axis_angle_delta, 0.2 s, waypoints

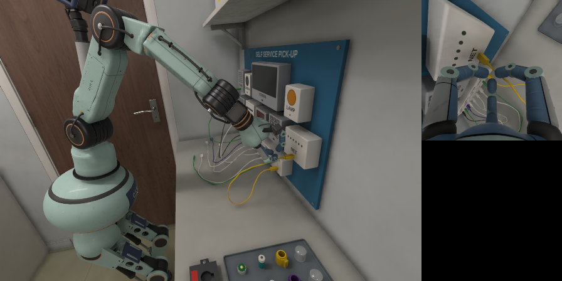R 582 -253 233, 64 -2 -77, -77 2 -64, 14, tips 0 -15 133, 13 7 133, -13 8 133. Base. Camera 318 -742 539, 12 90 -42, 98 -17 -9

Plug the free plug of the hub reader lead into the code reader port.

position: -2.1 0.0 1.5; rotation: 0.21 0.90 0.37 0.1; gripper: 1.3; thumb: 0.0 0.0 0.0; index: 0.0 0.0 0.0; middle: 0.0 0.0 0.0
base: 0.0 0.0 0.0
